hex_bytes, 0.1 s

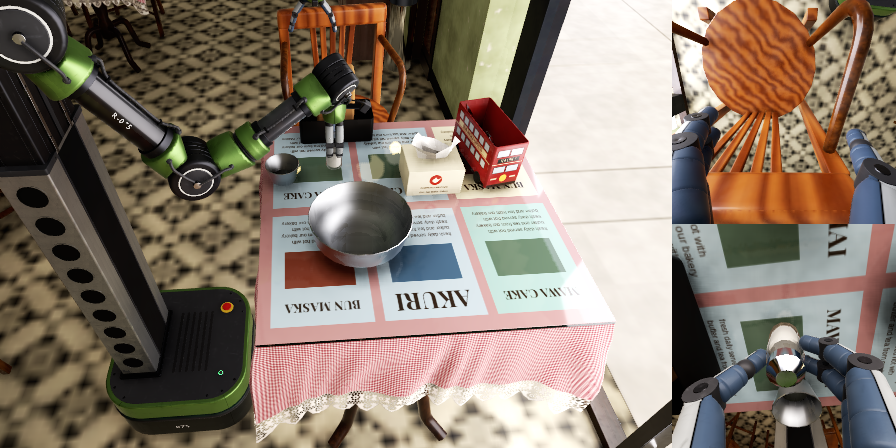R -6 727 962, 0 100 0, 7 0 -100, 30, tips 0 -24 144, 12 24 147, -12 22 146. L -78 729 1627, 0 100 0, -100 0 -8, 126, tips 0 75 145, 12 -74 147, -12 -74 147. Camera 813, 0 72 69, 100 0 0

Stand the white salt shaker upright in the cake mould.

7C080278B7F2800801E1D800800800800800800800800800800800800800800800000800800800800800800800800800
